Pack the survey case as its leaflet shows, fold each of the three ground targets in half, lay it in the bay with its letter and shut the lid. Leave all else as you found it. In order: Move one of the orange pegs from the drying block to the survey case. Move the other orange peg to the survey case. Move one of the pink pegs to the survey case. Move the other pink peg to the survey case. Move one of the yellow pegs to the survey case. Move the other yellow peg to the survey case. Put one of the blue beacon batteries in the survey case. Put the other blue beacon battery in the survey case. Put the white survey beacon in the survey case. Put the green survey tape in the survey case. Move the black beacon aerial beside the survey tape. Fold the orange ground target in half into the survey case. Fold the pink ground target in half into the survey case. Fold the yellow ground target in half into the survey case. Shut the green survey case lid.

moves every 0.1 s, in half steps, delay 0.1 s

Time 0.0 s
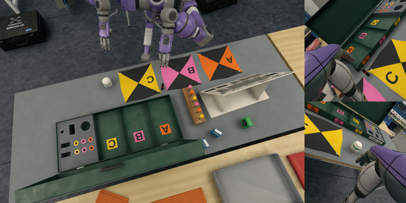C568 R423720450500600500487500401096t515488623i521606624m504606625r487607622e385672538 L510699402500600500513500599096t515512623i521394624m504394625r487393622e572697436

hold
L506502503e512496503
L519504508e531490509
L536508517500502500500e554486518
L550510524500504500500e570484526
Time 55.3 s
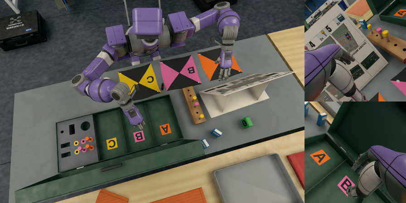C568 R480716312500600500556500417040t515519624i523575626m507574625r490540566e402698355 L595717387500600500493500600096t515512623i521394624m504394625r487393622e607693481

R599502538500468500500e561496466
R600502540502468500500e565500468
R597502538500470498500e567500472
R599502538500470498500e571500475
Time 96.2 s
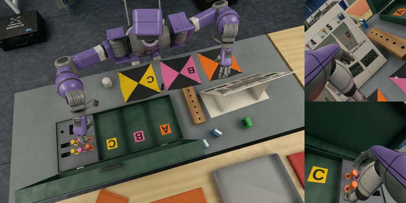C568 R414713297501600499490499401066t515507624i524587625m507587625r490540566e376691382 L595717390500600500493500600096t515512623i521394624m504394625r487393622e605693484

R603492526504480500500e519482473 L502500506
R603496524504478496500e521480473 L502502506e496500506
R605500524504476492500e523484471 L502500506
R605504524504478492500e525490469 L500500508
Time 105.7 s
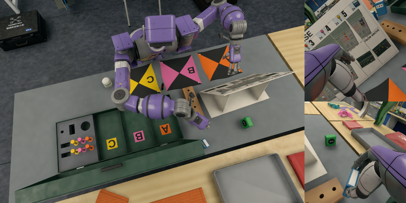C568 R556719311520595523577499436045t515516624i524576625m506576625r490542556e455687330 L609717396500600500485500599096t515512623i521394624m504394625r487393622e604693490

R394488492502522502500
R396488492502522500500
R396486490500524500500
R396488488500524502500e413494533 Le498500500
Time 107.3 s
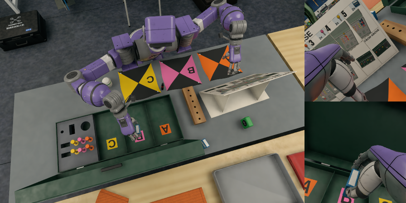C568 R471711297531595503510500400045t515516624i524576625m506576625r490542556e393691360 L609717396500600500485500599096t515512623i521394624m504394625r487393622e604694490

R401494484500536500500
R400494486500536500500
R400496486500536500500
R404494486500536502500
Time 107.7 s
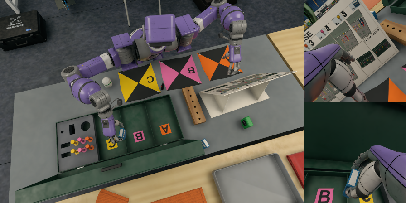C568 R447710293531595494481500402045t515516624i524576625m506576625r490542556e386693370 L609717396500600500485500599096t515512623i521394624m504394625r487393622e604693490

R402494486500536502500
R404496486500536500500
R406498486500534500500
R407498482500536502500
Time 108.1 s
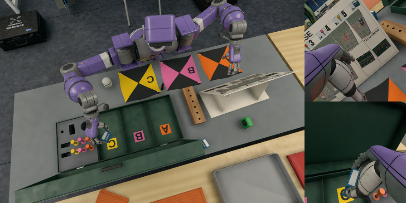C568 R430709290529595487459500409045t515516624i524576625m506576625r490542556e384694374 L609717396500600500485500599096t515512623i521394624m504394625r487393622e604693490

R411498480500536502500
R415500479500536500500
R419500477500536500500
R423500477500536502500
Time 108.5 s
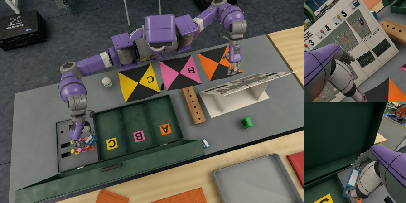C568 R408709285524595480434501424045t515516624i524576625m506576625r490542556e383695376 L609717396500600500485500599096t515512623i521394624m504394625r487393622e604693490

R421500477500536502500
R421502477500536500500
R423502475500536500500
R425500475500536502500
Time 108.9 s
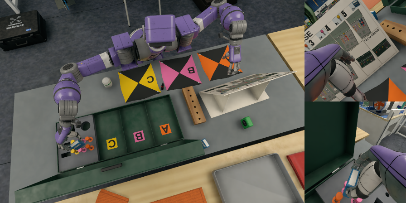C568 R391710280518595475417501444045t515516624i524576625m506576625r490542556e385694372 L609717396500600500485500599096t515512623i521394624m504394625r487393622e604693490

R423500475500536502500
R423506475498536502500e515486475 Le500500498
R429518477498534502500
R445532482498526502500
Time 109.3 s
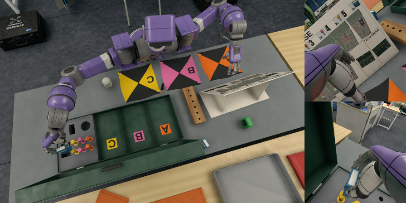C568 R375711274511595471406501467045t515516624i524576625m506576625r490542556e388692367 L609717396500600500485500599096t515512623i521394624m504394625r487393622e604693490

R470554491500514502500
R488562496
R498552500
R500532500
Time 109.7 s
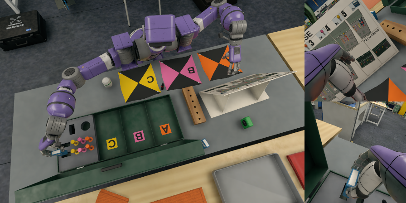C568 R369722272507595470403500476045t515516624i524576625m506576625r490542556e388695367 L609717396500600500485500599096t515512623i521394624m504394625r487393622e604693490

R500514500t501521496i498490498m501490497r500501500
hold
hold
R500500498
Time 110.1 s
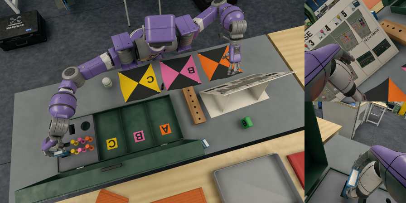C568 R369725272507595470403500476045t515516624i523576625m507576625r490543556e387695367 L609717396500600500485500599096t515512623i521394624m504394625r487393622e604693490

R498504496
R498508496
R498512496
R500514496
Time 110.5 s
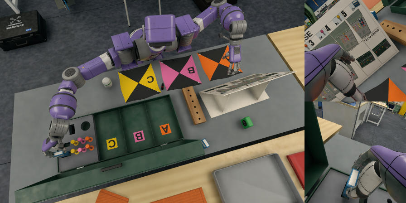C568 R368726271507595470403500476045t515516624i523576625m507576625r490543556e388695367 L609717396500600500485500599096t515512623i521394624m504394625r487393622e604693490

R500514498
R500514500
R498514500
R500512500
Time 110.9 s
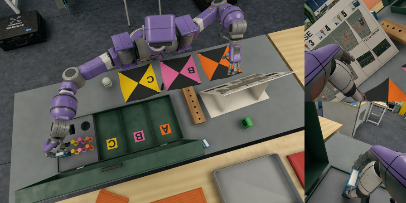C568 R368729271507595470403500476045t515516624i523576625m507576625r490543556e388696367 L609717396500600500485500599096t515512623i521394624m504394625r487393622e604693490

R500508500
hold
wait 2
R500502500
R500506500
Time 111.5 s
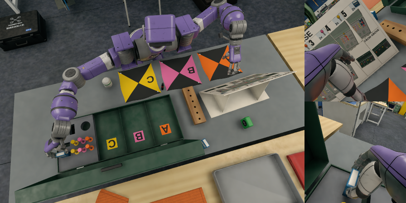C568 R368730271507595470403500476045t515516624i523576625m507576625r490543556e387696367 L609717396500600500485500599096t515512623i521394624m504394625r487393622e604693490

R500512500
R500518500
R500520500
R500520500
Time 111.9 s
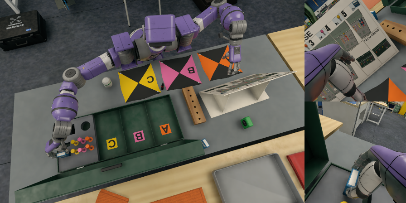C568 R368733271507595470403500476045t515516624i523576625m507576625r490543556e387696367 L609717396500600500485500599096t515512623i521394624m504394625r487393622e604693490

R500514502
R500510502
hold
hold
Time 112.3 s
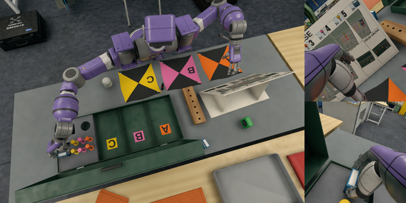C568 R368736271507595469403500476045t515517624i523576625m507576625r490543556e387697368 L609717396500600500485500599096t515512623i521394624m504394625r487393622e604693490

Rt501516497i499492499m499493498
Rt500505500i500497500m500497500
Rt500499500i500501500m500501500
Rt500499500i500501500
